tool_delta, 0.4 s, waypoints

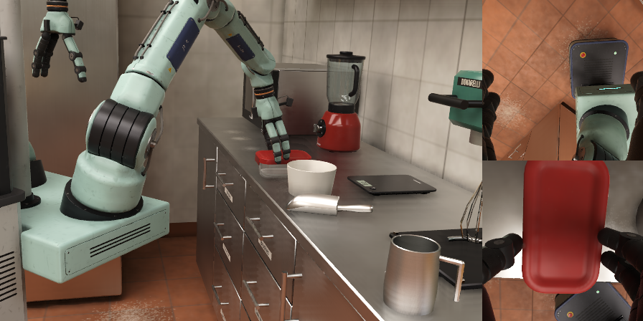R 125 366 1621, 25 97 5, 22 -1 -97, 90, tips 0 -58 176, 15 50 177, -15 59 179. L -532 148 1592, 0 100 0, 85 0 -53, 152, tips 0 92 177, 15 -91 178, -15 -91 178. Camera 447, 1 24 97, 100 -4 0

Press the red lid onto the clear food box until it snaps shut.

R500500504501498500509t500495500i500509501m500506500 L500501500
